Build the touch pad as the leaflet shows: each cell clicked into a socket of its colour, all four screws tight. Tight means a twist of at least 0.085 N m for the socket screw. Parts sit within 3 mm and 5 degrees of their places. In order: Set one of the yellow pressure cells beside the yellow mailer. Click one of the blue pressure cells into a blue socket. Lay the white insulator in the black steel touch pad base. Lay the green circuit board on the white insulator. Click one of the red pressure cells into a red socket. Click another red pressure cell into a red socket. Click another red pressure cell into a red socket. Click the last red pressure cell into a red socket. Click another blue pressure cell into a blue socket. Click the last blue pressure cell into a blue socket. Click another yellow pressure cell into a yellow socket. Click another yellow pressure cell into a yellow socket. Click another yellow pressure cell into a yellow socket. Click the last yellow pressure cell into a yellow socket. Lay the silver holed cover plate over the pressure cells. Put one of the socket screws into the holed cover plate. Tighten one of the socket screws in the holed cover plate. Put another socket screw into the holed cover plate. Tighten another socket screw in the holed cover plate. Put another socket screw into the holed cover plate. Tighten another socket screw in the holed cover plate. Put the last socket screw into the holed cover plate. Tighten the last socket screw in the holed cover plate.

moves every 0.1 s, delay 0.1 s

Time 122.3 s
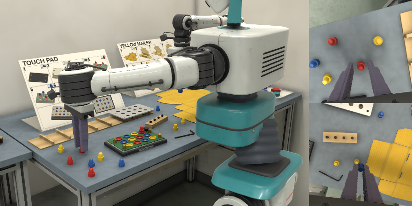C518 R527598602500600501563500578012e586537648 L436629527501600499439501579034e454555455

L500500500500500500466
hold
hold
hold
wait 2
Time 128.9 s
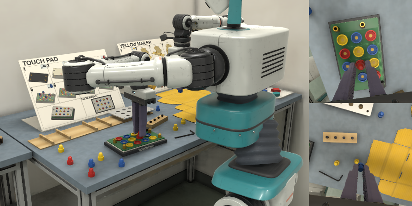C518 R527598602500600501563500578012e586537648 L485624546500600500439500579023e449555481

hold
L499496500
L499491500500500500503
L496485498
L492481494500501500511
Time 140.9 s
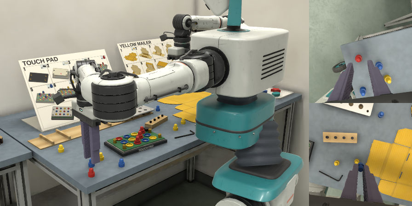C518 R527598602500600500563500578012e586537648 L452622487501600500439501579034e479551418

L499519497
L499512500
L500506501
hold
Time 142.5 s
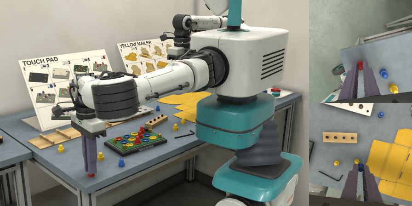C518 R527598602500600501563500578012e586537648 L451629486501600499440501580012e480551418

L500483501
L500477503
L502474510
L506475518
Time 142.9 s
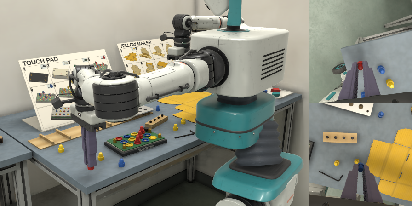C518 R527598602500600501563500578012e586537648 L451621487500600500439501580012e479551418

L508482527
L509491533
Re500501500 L510497535e473499528
L510499536
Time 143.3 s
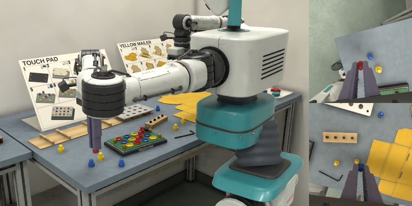C518 R527598602500600501563500578012e586538648 L455614499501600499440501580012e469552428

L509499537
L510499537
L510499537
L510499538
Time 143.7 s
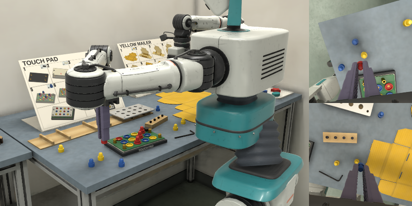C518 R527598602500600501563500578012e586538648 L459614516501600499440501580012e458551444

L510499538
L509499536
L509501535
L509505533e491499534
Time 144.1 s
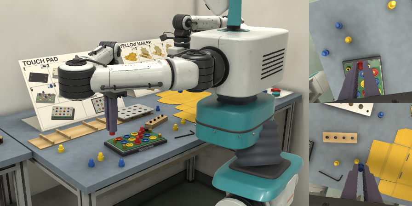C518 R527598602500600501563500578012e586538648 L463613532501600499439502580012e452552461

L507513525
L504519516
L502517509
L501510505
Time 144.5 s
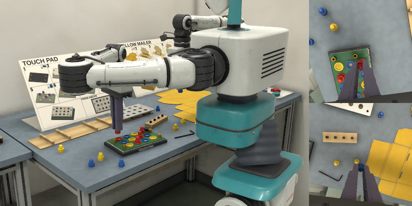C518 R527598602500600501563500578012e586537648 L466619542501600499439501580012e450554469

L501505502
hold
hold
hold
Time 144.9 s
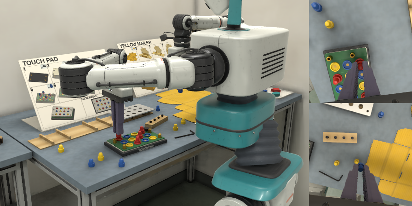C518 R527598602500600501563500578012e586537648 L466621542501600499440501580012e450554470

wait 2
L500501499
L500503499
hold
L500502500
L500502500
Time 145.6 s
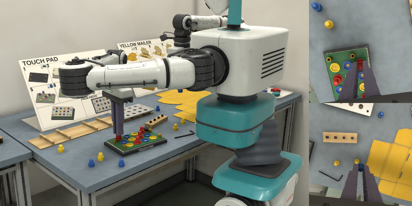C518 R527598602500600501563500578012e586537648 L466622542501600499440501580012e450555470

L500503500
hold
L500502500
L501502500
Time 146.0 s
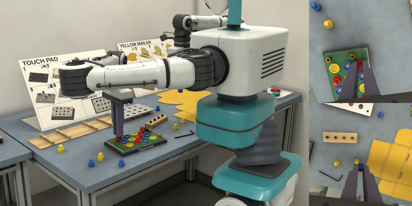C518 R527598602500600501563500578012e586537648 L466623542501600499440501580012e450555470

L501502500
L500502500
L500503500
L500504500
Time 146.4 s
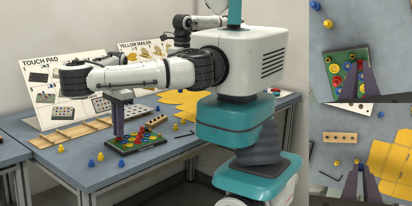C518 R527598602500600501563500578012e586537648 L467624542501600499440501580012e450555470

L500504499
L500505499
L500506499
L500507499
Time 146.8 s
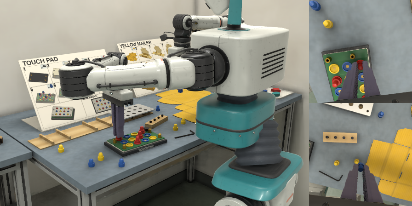C518 R527598602500600501563500578012e586537648 L466624542500600500440501580012e450556469

L501508499
L501509499
hold
L500501500
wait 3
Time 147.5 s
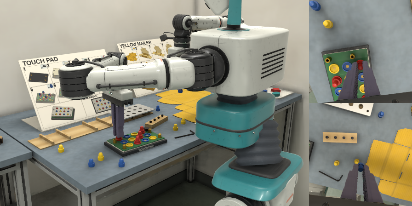C518 R527598602500600500563500578012e586537648 L466624542501600499440501580012e450556470

hold
hold
L500500500
hold
hold
hold
L500500500500500500514
L500500500500500500511
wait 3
